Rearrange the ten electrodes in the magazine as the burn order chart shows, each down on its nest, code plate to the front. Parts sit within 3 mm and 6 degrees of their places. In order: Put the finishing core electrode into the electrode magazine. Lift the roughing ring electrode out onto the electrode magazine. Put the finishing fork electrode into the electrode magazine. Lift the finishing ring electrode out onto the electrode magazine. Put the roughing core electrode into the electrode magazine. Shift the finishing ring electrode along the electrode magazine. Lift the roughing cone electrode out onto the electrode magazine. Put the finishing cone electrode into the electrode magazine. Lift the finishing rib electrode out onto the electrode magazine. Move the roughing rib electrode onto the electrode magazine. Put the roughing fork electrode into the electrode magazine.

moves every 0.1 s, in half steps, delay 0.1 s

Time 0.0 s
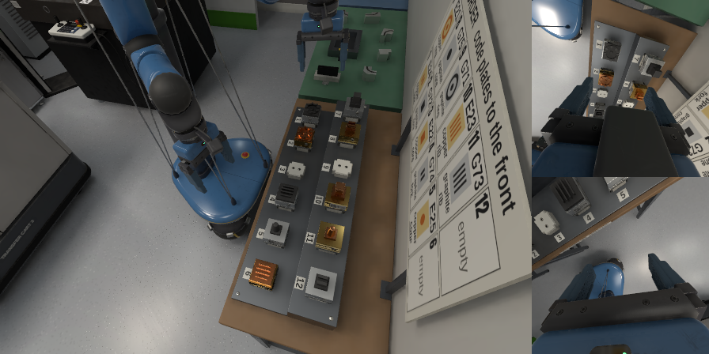C556 R461641348517598488442500418094e414600424 L531618416507599488597490480094e482589484

hold
B500498500
B500491500
B501483500
B501474500
B502467500
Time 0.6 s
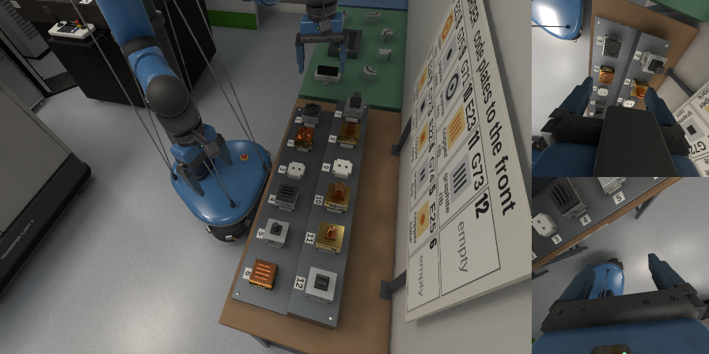C556 R459640343517598487442499418094e412600418 L529618411507599488597490480094e480589477

B502460500
B502455499
B502451499
B502448500
B502447500
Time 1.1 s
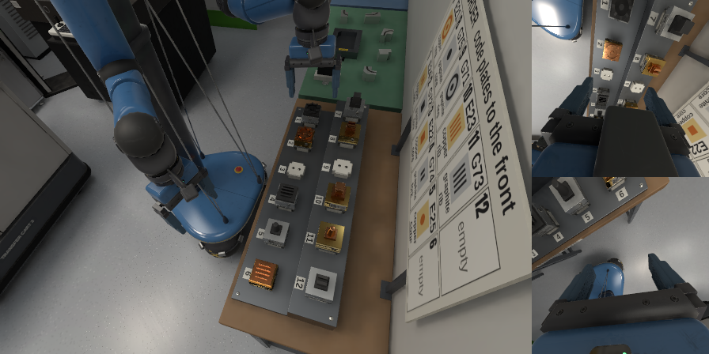C556 R452641321517598488442500419094e406600399 L521618388507599488597490479094e474589458

B502447500
B502449500
B502451500
B502456499
B502462499
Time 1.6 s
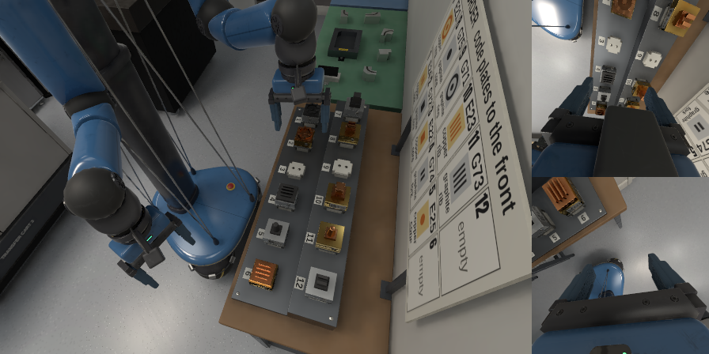C556 R442641291517598488442500419094e395600368 L511618359507599488597490479094e463589427

B502468500
B501475500
B500484500
B500492500
hold
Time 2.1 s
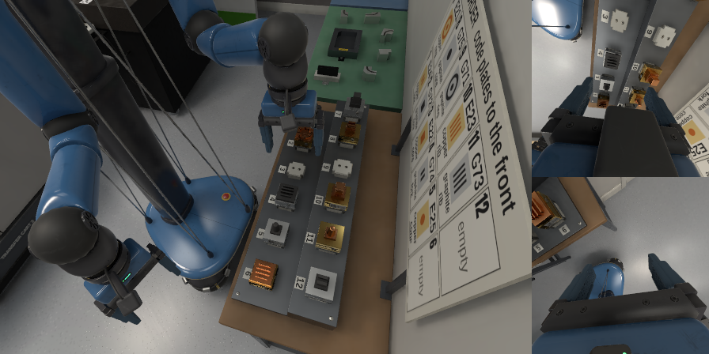C556 R438641280517598488442500419094e392600357 L508619347507599488597490479094e460589416

hold
hold
hold
hold
L501500496501506498486
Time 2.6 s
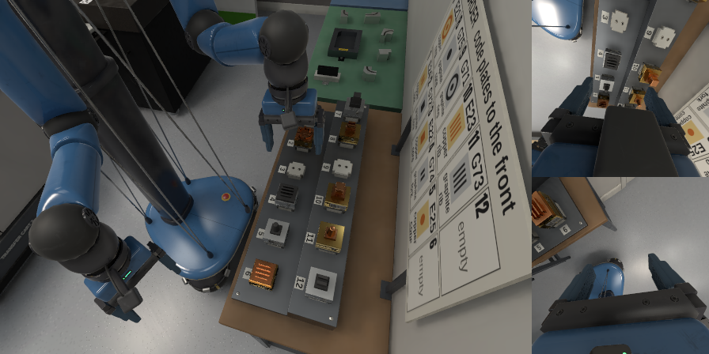C556 R438641281517598488442500419094e391600356 L508618348507599488597490479094e459589415

L504502495502516494500
L509502495502532488500
L516504493504546485500
L522506490508558481500
L524506484509568476500
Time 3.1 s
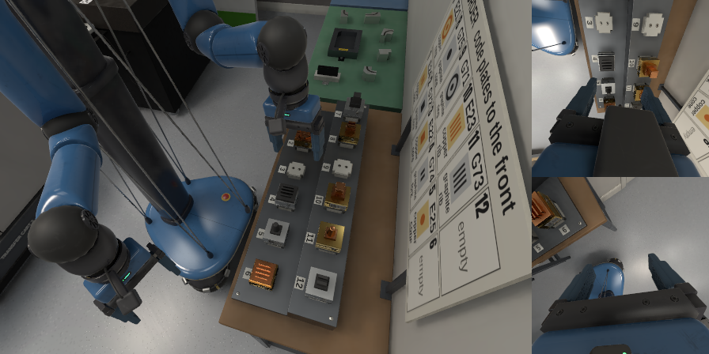C556 R438641280517598488442500419094e391600356 L511619346513598488586483452080e459588415

L524508481511572475500
L524508484515572476500
L524506484519570474500
L526508485519570474500
L526510485521570476500
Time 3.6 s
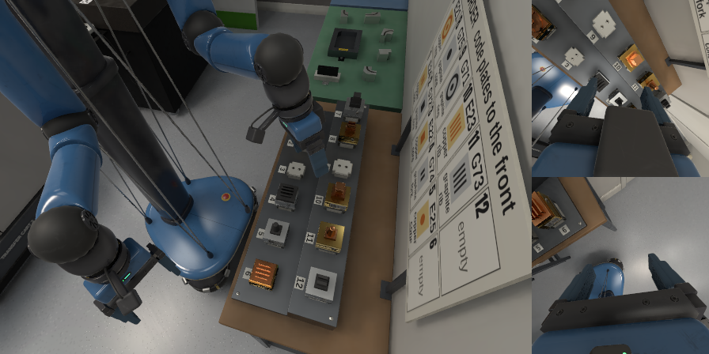C556 R438641280517598488442500419094e391600356 L518622341529595488525481405080e459587412

L526512485523568475500
L523514485521560478500
L519516487518548481500
L514514493513530488500
L507512498507516495500
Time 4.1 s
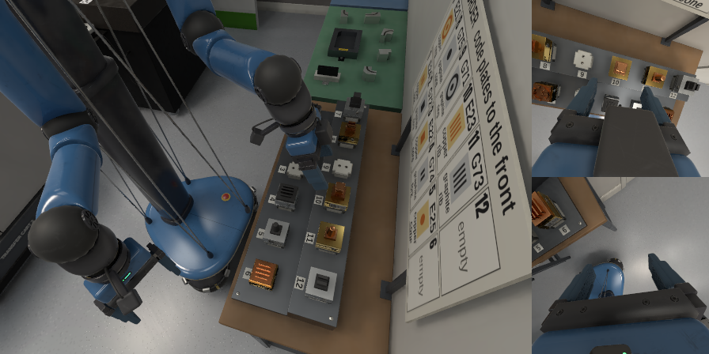C556 R438641280517598488442500419094e391600356 L524626338539591488475498403080e459587411

L504506498501506498500
hold
hold
hold
L503510500
L508526499
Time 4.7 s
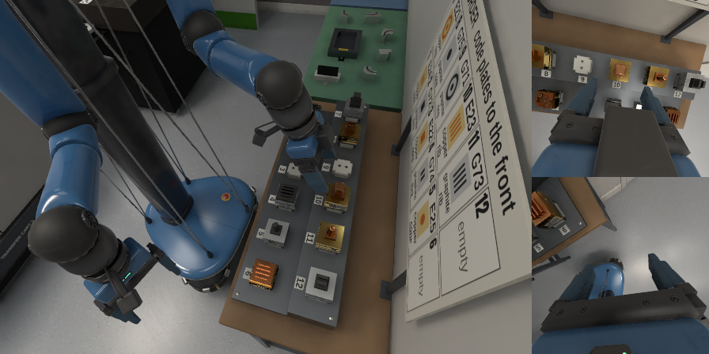C556 R438641280517598488442500419094e391600356 L525627338540591488471500404080e459587411

L521548497
L529568493
L531574492
L531568492
L522548492
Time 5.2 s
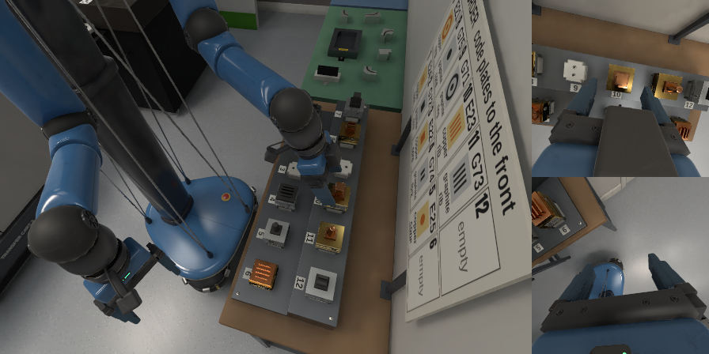C556 R438641280517598488442500419094e391600356 L531643336540591488471500404080e463583408

L511528496498500499460
L504512498498500499460
L502504501500500500460
hold
L500500500500500500460
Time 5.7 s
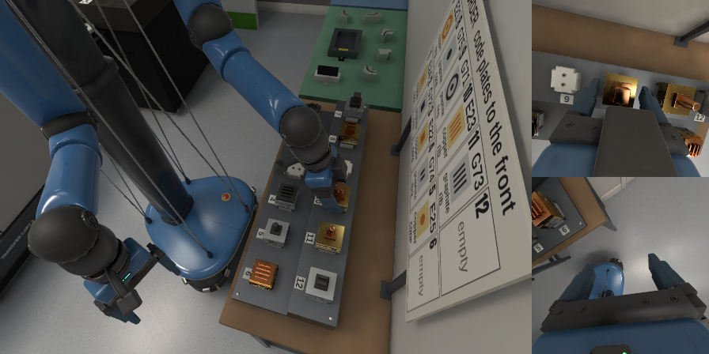C556 R438641280517598488442500419094e391600356 L534649335540591488471500404066e465582407

L501500498500500500460
L501500498500500500490
L500500500500500500490
L500500500500500500490
hold
hold
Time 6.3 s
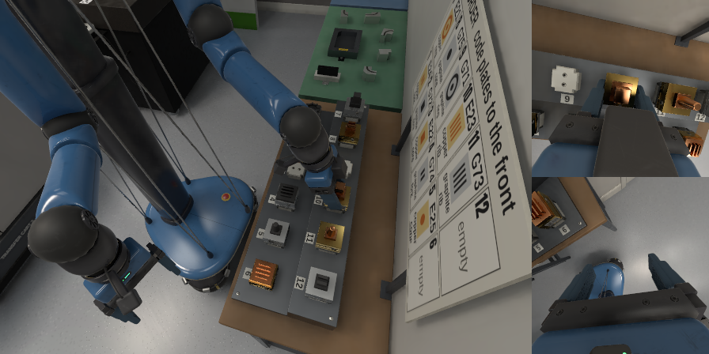C556 R438641280517598488442500419094e391600356 L534649335540591488471500404053e465582407

L500490500
L500478500
L500458500500502497500
L497444503500508497500
L488444514498520499500
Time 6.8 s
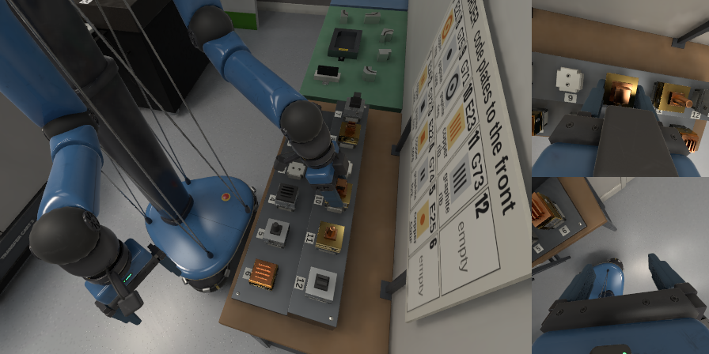C556 R439641280517598488442500419094e391600356 L534644335540591487470500405053e464583408

L482454524498532499500
L477476533500544500500
L476492538501552498500
L475504539500554497500
L474508541498554499500
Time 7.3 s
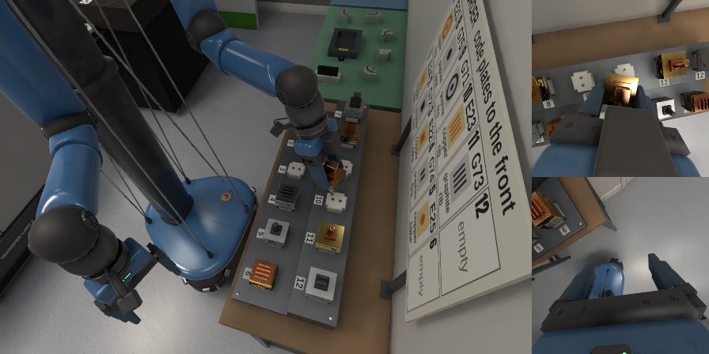C556 R439641280517598488442500419094e391600356 L528639344531591471432500426053e458592422

L472512542500554500500
L472514542500554500500
L471516541498554499500
L471516541498554499500
L471518544501554498500
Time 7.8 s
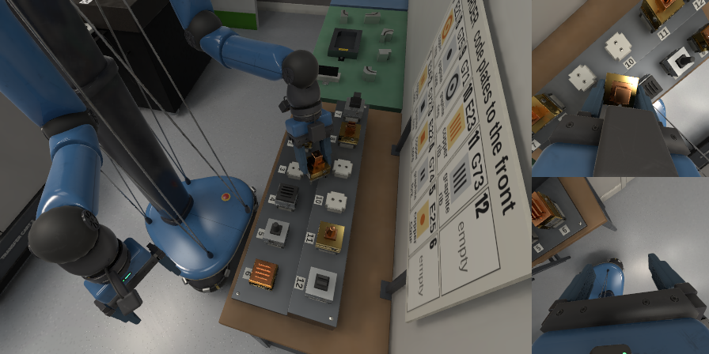C556 R438641280517598488442500419094e391600356 L521643354514590460406499465053e454596431

L470520545501556498500
L471520544500556500500
L472524542500552500500
L476524538498544499500
L481524529498534499500
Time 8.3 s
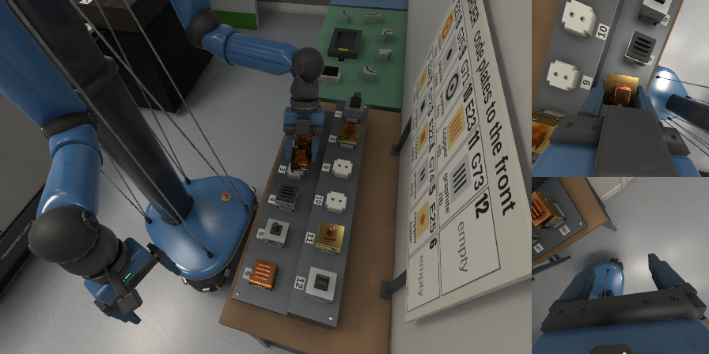C556 R438641280517598488442500419094e391600356 L513651366493591458401500516053e453597437

L489518517500520500500
L494514508500508500500
L497504503
L497498503500500500500
hold
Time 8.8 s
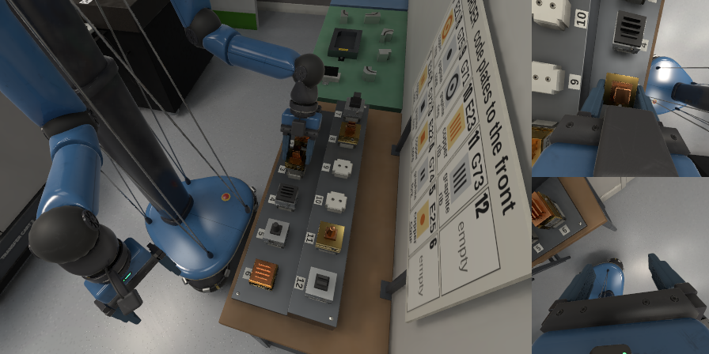C556 R438641280517598488442500419094e391600356 L511656369488591459404500529053e452597438

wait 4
L499492502
hold
hold
hold
L499502502
L499508502
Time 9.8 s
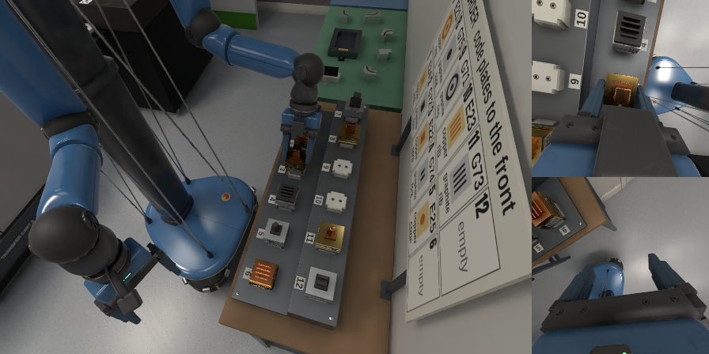C556 R438641280517598488442500419094e391600356 L511655369488591459404500529053e452597438

L499512502
L500512500
L499514502
L499510502
L499506502
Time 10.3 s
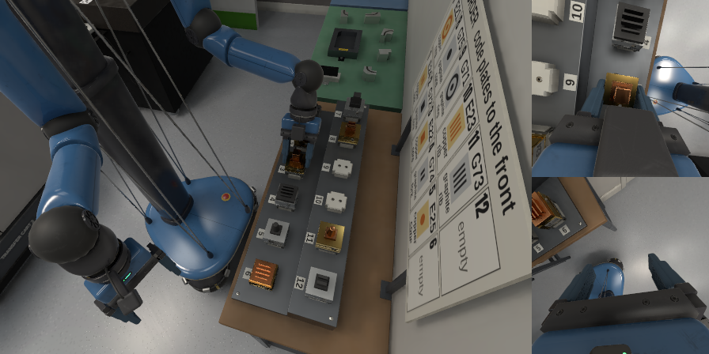C556 R438641280517598488442500419094e391600356 L511660369488591459404500529053e453597438

L499502502
hold
hold
L500500500500500500527
hold
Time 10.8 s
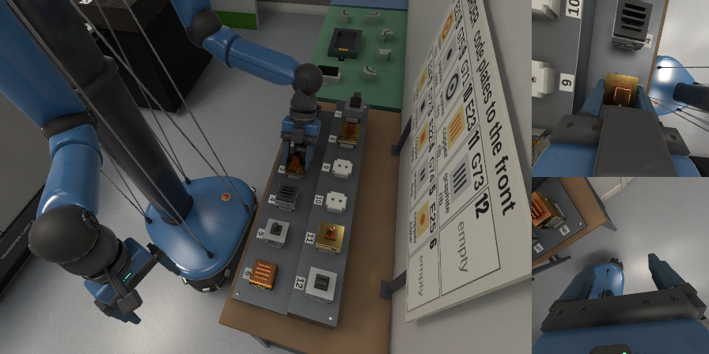C556 R438641280517598488442500419094e391600356 L511662369488591459404500529053e453597438

L500498500
hold
hold
hold
L499500502
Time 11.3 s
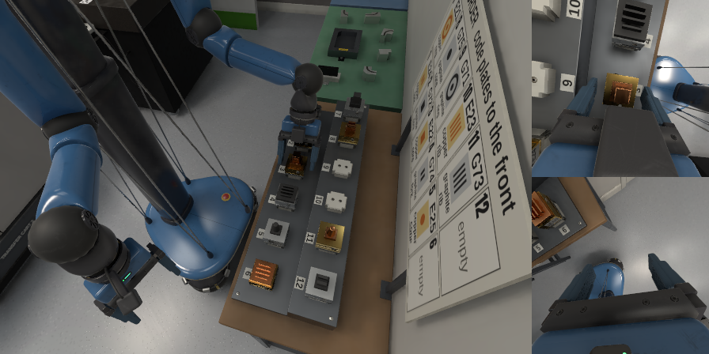C556 R438641280517598488442500419094e391600356 L511662369488591459404500529080e453597438

hold
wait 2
L500492503
L502482510
L508472528
L513466547
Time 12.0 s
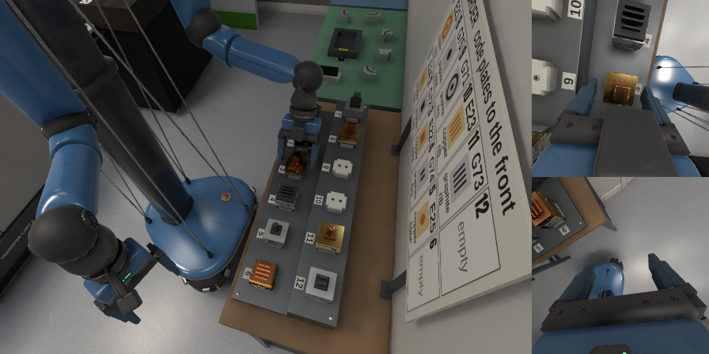C556 R438641280517598488442500419094e391600356 L512659371488591459404500529080e452598439

L520466566
L525470582
L526474590
L528480591503500500500
L529482593
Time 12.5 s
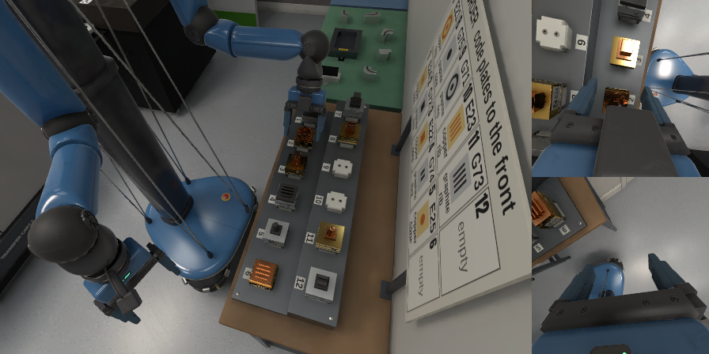C556 R438641280517598488442500419094e391600356 L517651389488590459404500529080e450599444

L529484593
L528488591
L528490591
L525494582503502500500
L521500565
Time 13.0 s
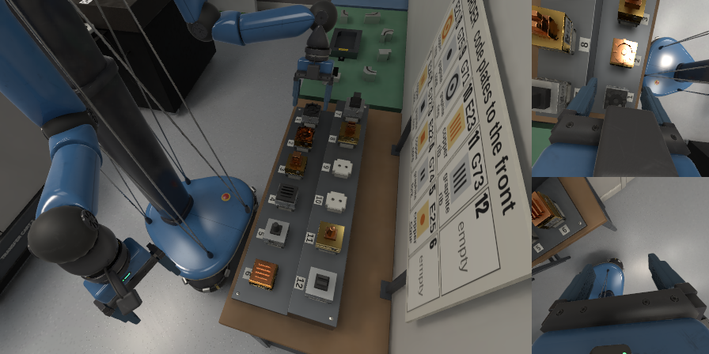C556 R438641280517598488442500419094e391600356 L525647417488591460404500529080e453598450

L514506543
L508510522
hold
hold
hold
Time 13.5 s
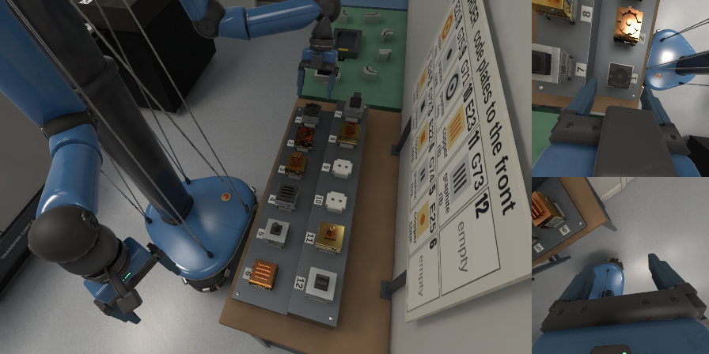C556 R438641280517598488442500419094e391600356 L528649425488591461404500529080e455598451

L498512496
L496526489
L494544482
L494556476
L494548479
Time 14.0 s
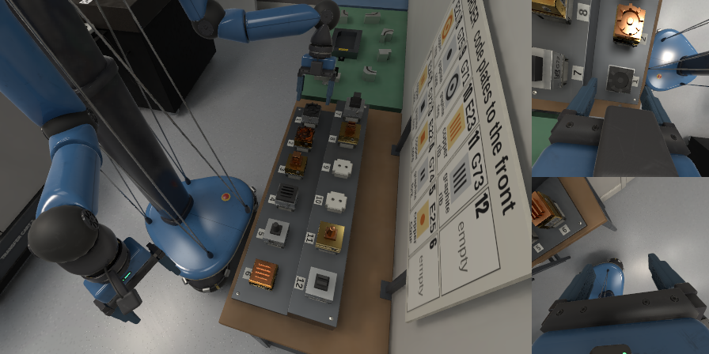C556 R438641280517598488442500419094e391600356 L527656422488591461404500529080e454598450

L496530486500498500460
L497514495500498500460
L498504499500500500460
hold
L500498500500500500460
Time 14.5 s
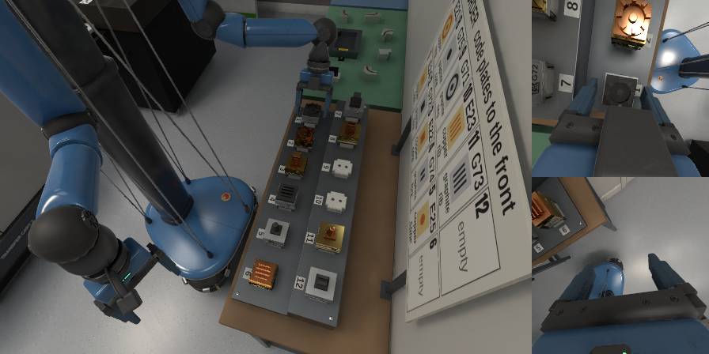C556 R438641280517598488442500419094e391600356 L526662419488591461404500529072e454598450

L500500500500500500460
L500500500500500500490
L500500500500500500490
L500500500500500500490
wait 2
L500488500
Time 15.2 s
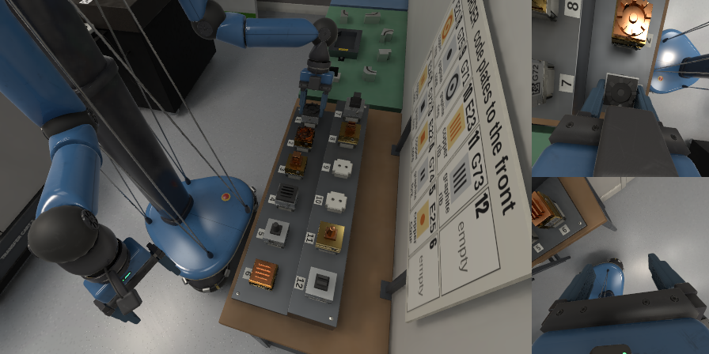C556 R438641280517598488442500419094e391600356 L526662419488591461404499529053e455598450

L498472499
L500448494500496500500
L503426487498490499500
L507414467500476500500
L512416445500460500500
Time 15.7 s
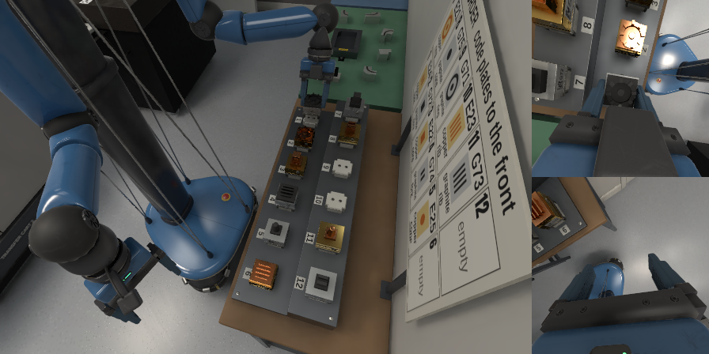C556 R438641280517598488442500419094e391600356 L527649417491591460403500523053e453598450

L517430430500450500500
L522442421497444500500
L521452419497440500500
L522460421500440500500
L520464423500440500500
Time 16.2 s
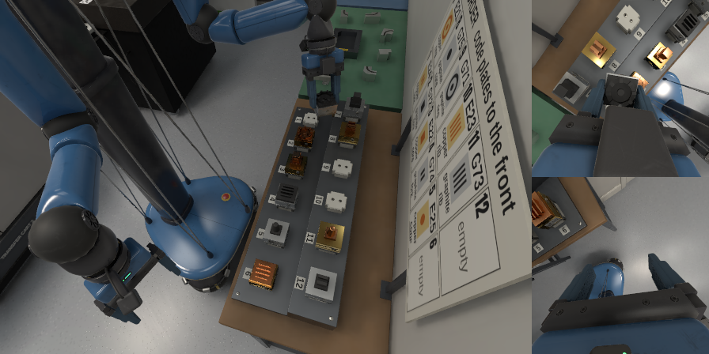C556 R438641280517598488442500419094e391600356 L532633397511592461404500472053e452598446

L519464422498440499500
L519464422498440499500
L519468425497440500500
L519480425497440500500
L518496426500440500500
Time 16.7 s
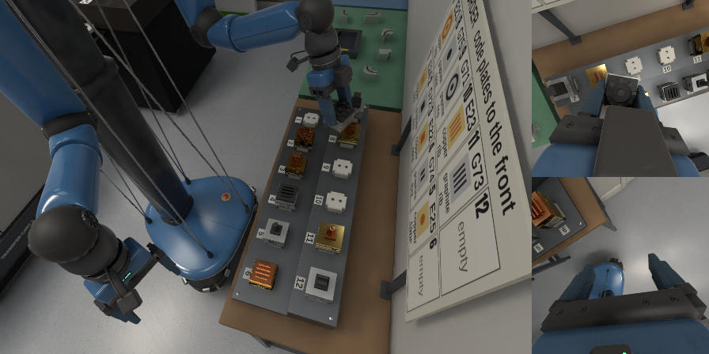C556 R438641280517598488442500419094e391600356 L538625375531591474435500424053e457596436

L514520436498448499500
L510542448498458499500
L506562465500472500500
R499498502 L501568483499484502500
L500556497
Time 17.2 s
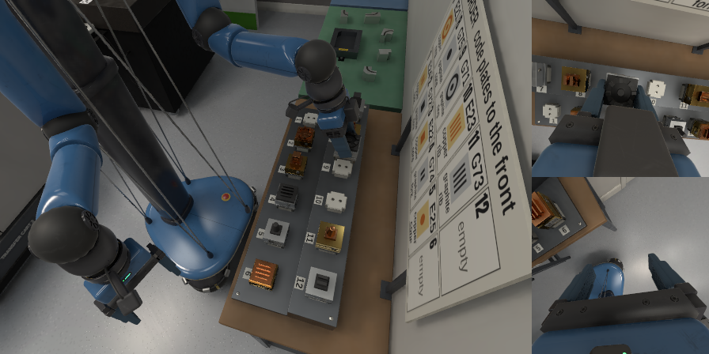C556 R438641280517598488442500419094e391600356 L541636361539591488469501405053e462591424

L500532503498498499500
L499514504
hold
hold
hold
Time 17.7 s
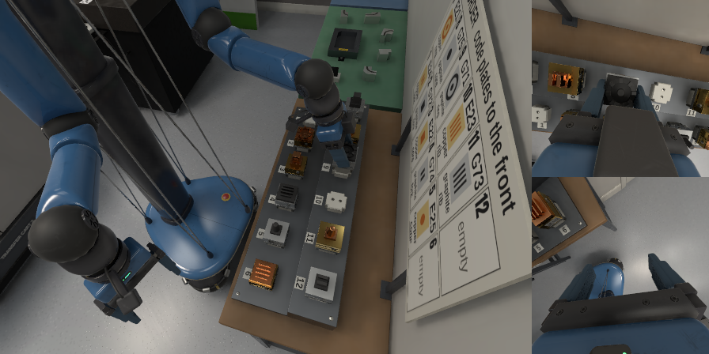C556 R438641280517598488442500419094e391600356 L541643361539591488471500404053e461591424

L500504500
L497510500
L497514500
L499518502
L499518502
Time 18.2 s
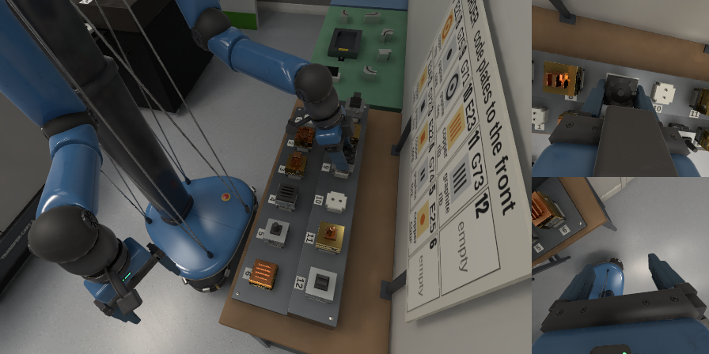C556 R438641280517598488442500419094e391600356 L541646361539591488471500404053e461591424

L499514502
L497510500
L497504500
L497500500
hold
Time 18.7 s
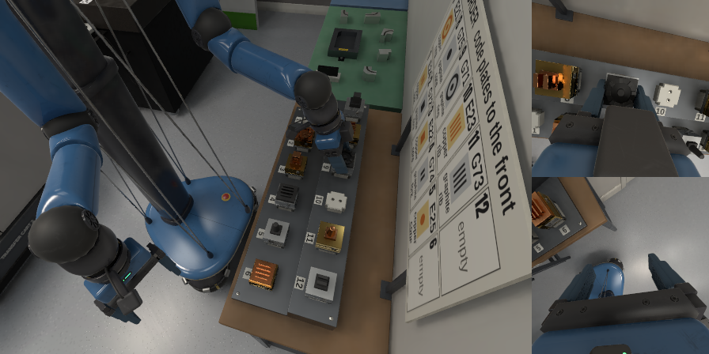C556 R438641280517598488442500419094e391600356 L541649361539591488471500404053e461591424

hold
L499500502500500500527
hold
L499498502
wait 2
L500500500
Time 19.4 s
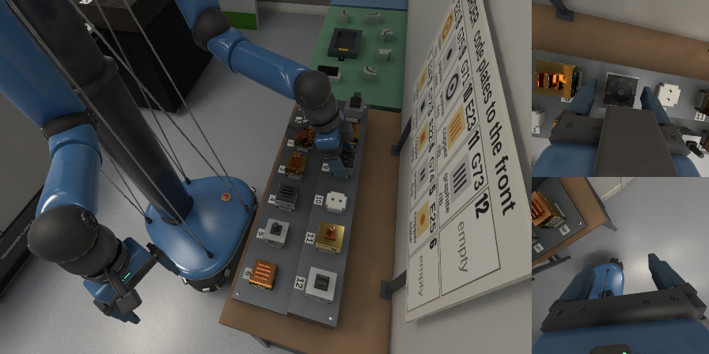C556 R438641280517598488442500419094e391600356 L541649361539591488471500404080e461591424

hold
hold
L496490502
L490478502
L482456509
L477438518
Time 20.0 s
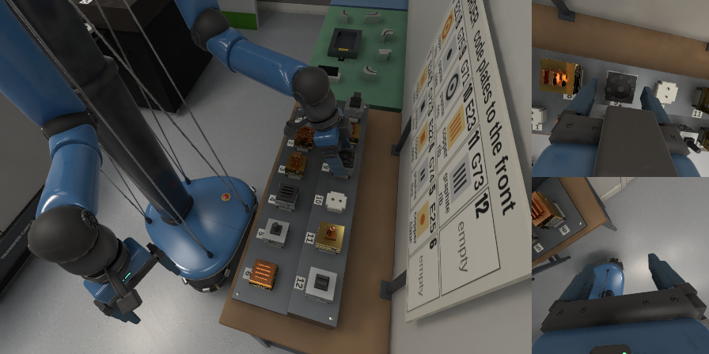C556 R438641280517598488442500419094e391600356 L540646361539591488471500404080e460592424

L480434533
L489442551
L509464570
L523488582
L530506583502500501500
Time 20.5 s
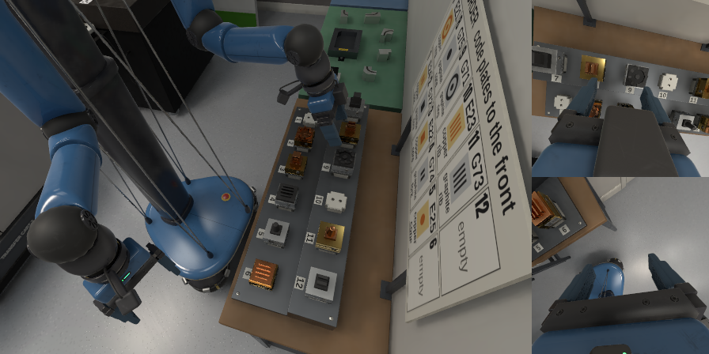C556 R438641280517598488442500419094e391600356 L538632374540591488471500404080e456595431

L530514570
L521518544
L510518519
L503510505
hold
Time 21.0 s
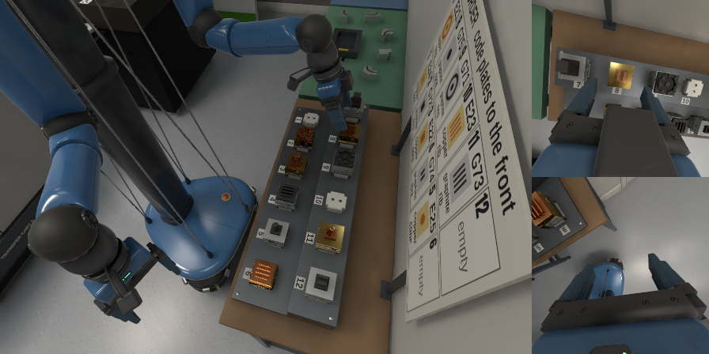C556 R438641280517598488442500419094e391600356 L543636388539591488471500404080e455597437

hold
L500500500
L500502500
L504512498
L511524496
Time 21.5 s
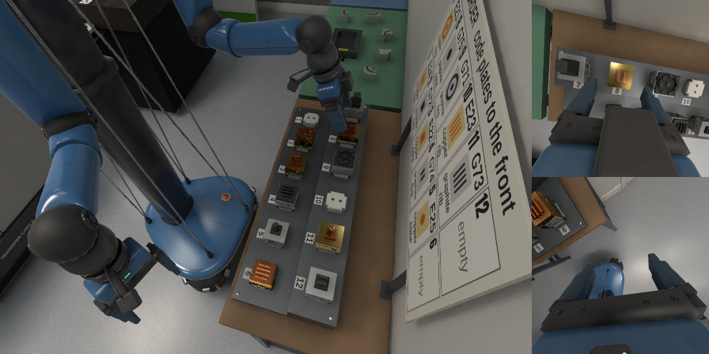C556 R438641280517598488442500419094e391600356 L544636387539591488471500404080e455597437

L521542494
L525554492
L521546494
L511530496500500500460
L506514500500500500460
